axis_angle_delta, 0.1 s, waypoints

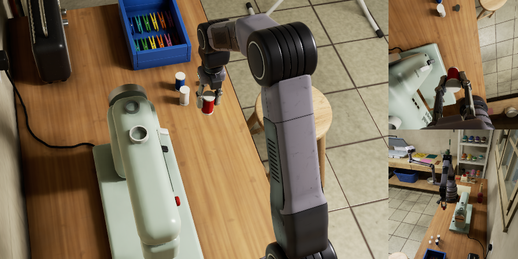R 427 36 256, 0 0 -100, 0 -100 0, 26. Camera -259 297 1202, 54 -18 -82, -25 -97 5

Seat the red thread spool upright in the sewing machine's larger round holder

position: -2.7 4.3 8.7; rotation: 0.01 -0.91 -0.42 0.3; gripper: 0.0
